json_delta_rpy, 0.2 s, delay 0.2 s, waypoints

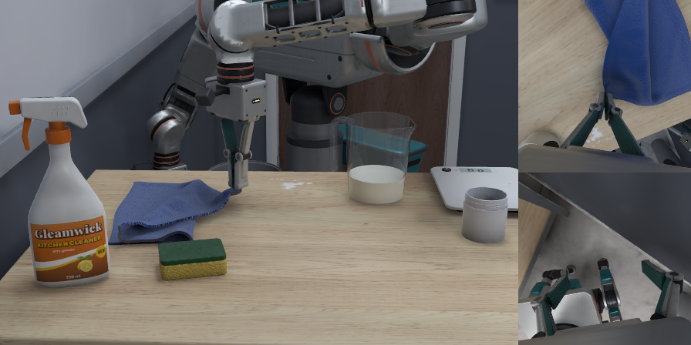R 330 -218 636, 0 0 -100, 0 -100 0, 144. L 516 295 952, 0 0 -100, 6 -100 0, 2. Camera 1301 1269 1394, -61 -72 -33, -76 65 -1

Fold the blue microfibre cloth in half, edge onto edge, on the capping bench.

{"right": {"position": {"x": 0.1, "y": 0.0, "z": -0.3}}, "left": {"position": {"x": 32.3, "y": -60.1, "z": 69.3}, "rotation": {"roll": 0.4, "pitch": 0.1, "yaw": 15.9}, "grip": 0.00}}
